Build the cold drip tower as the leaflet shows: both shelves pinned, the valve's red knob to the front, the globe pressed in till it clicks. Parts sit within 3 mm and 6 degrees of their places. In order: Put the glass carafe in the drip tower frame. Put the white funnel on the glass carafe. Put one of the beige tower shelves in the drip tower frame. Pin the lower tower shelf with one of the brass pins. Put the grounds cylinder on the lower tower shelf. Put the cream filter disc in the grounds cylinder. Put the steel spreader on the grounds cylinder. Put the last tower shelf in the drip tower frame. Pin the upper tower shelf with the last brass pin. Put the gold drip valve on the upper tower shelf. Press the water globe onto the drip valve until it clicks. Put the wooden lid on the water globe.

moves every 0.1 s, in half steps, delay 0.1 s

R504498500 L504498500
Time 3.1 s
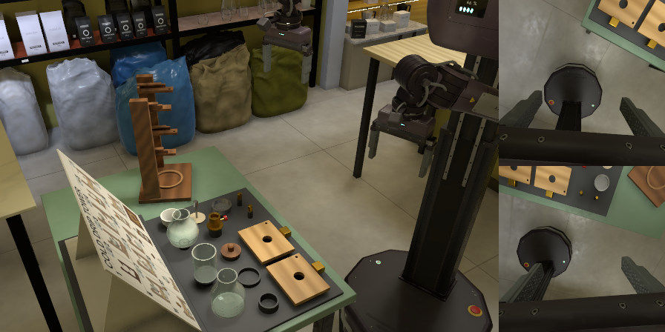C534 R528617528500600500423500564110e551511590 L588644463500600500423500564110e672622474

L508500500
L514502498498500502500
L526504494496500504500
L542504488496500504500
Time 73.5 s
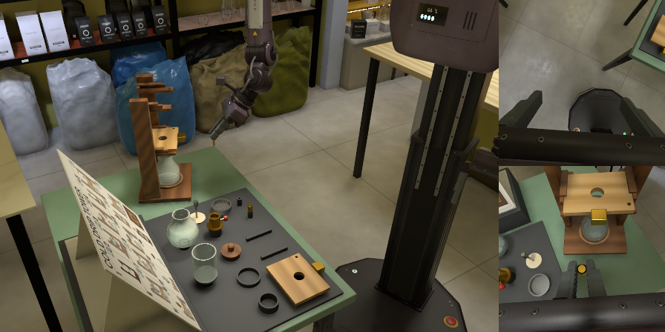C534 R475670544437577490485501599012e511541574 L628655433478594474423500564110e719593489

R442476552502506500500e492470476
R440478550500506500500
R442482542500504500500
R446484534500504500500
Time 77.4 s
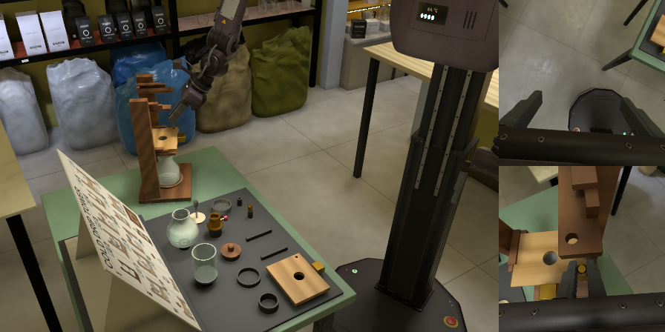C534 R444666562436577494491500600012e511540574 L628655434478594474423500564110e719593490

R504504500
R504504500
hold
R502502500
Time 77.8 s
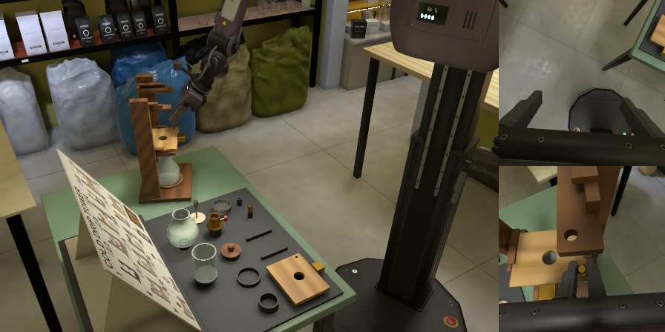C534 R444667562436577494491500600012e511541574 L628655434478594474423500564110e719593490

R502502500
R504502500
R504502502
R502502502
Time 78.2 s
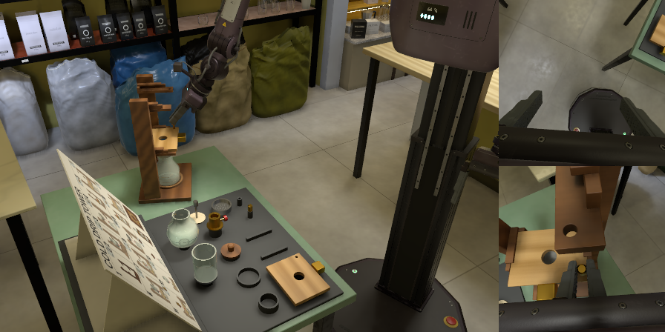C534 R444668562436577494491500600012e512542576 L628655434478594474423500564110e719593490

R502504500
R502504500
R502504500
R502506500
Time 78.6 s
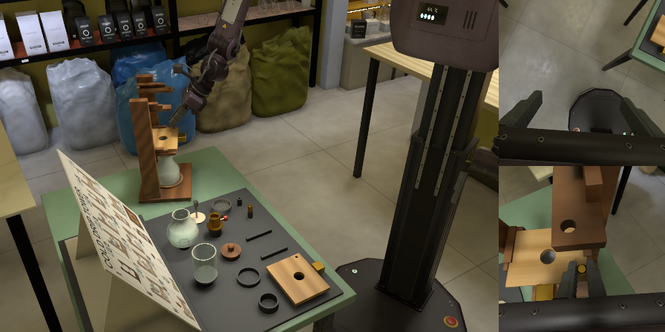C534 R444669562436577494491500600012e512544577 L628655434478594474423500564110e719593490

R502504500
R502504500
R502504500
R504504500
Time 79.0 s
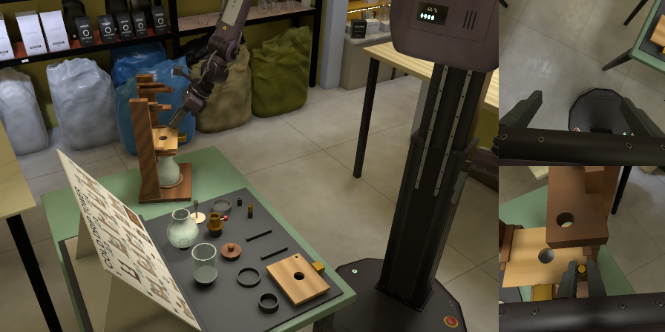C534 R444671562436577494491500600012e513546578 L628655434478594474423500564110e719593490

R504502500
R504502500
hold
R504502500
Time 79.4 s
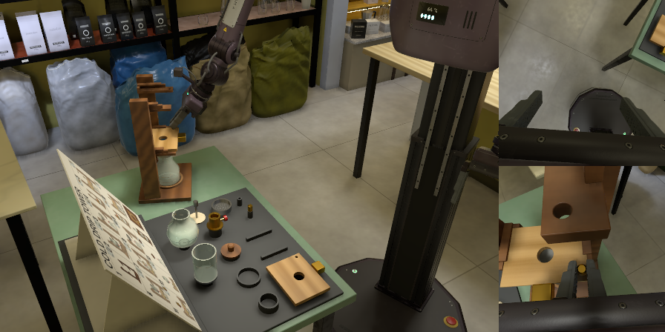C534 R444672562436577494491500600012e514547579 L628655434478594474423500564110e719593490

hold
hold
R504498500
R504496500500500498514
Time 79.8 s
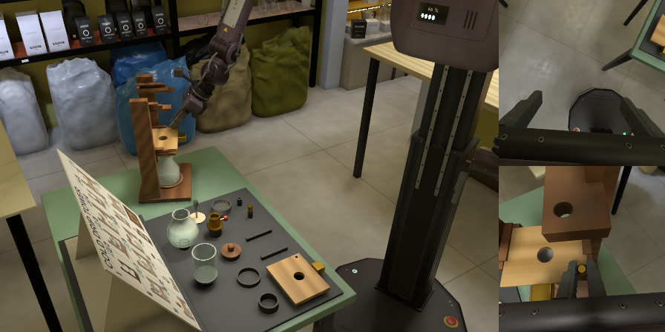C534 R444672562436576494491500600012e514548580 L628655434478594474423500564110e719593490

R504496500500500498512
R504496500500500500500
hold
hold
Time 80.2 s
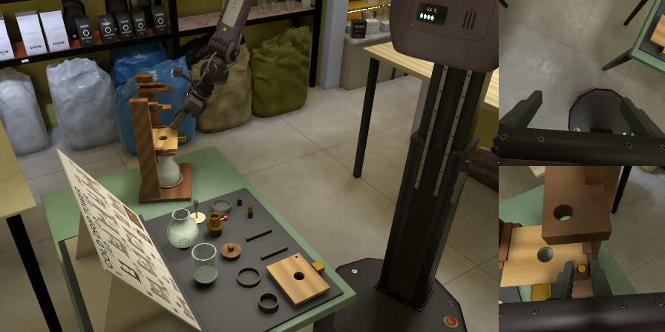C534 R444672562436577494491500600027e513547579 L628655434478594474423500564110e719593490

R506496502
R512492502
R520488500e488478480
R526484500
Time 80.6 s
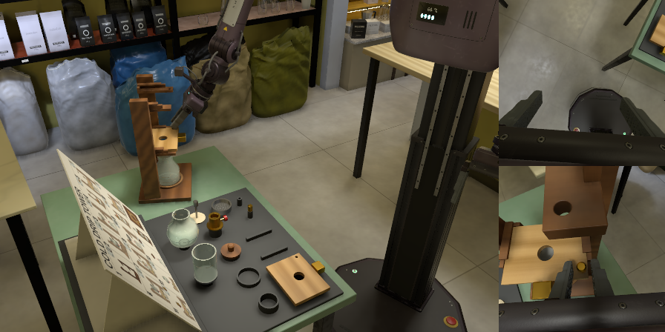C534 R445671562436577494491500600024e513546578 L628655434478594474423500564110e719593490

R530482502
R530482504
R524486502
R514492502
